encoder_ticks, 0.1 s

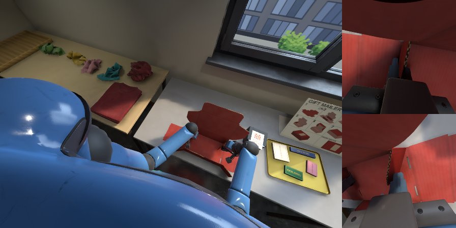R joints 4 0 92 19 -83 3, 477 -170 819, 19 31 -93, -10 -94 -33, 0. L joints -23 5 80 -6 -73 24, 483 64 778, 24 0 -97, 0 -100 0, 7. Torso joints 750. Base. Camera 89 30 1662, 48 23 -85, 43 -90 0
2092,2053,3091,2264,1108,2082,0,1782,2108,2960,1983,1217,2326,7,750,0,0,2048

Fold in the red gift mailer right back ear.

2118,2058,3099,2260,1083,2051,0,1779,2109,2938,1977,1243,2336,0,749,0,0,2048
